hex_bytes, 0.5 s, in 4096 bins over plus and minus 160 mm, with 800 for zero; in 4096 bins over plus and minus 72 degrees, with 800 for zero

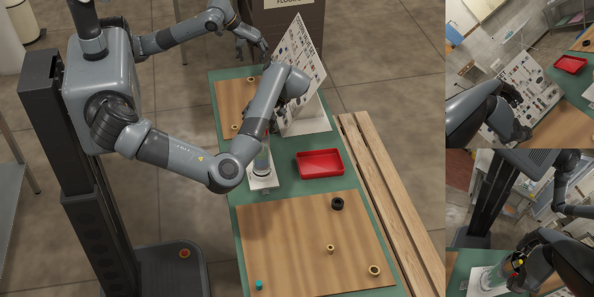R 35 1079 1170, 0 100 1, -89 0 46, 57, tips 16 10 124, 27 83 125, 6 83 124, -13 41 66. L 21 1058 1517, 0 100 0, -100 0 5, 50, tips 17 -13 124, 27 -80 125, 6 -80 125, -13 -41 66. Base. Camera 1310, -5 70 71, 100 8 0

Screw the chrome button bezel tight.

80580181B7FF801853B1E80B8A77F67F17938038007917FF8038007F2800800800800800800791800800800800800800800800800800800800800800800
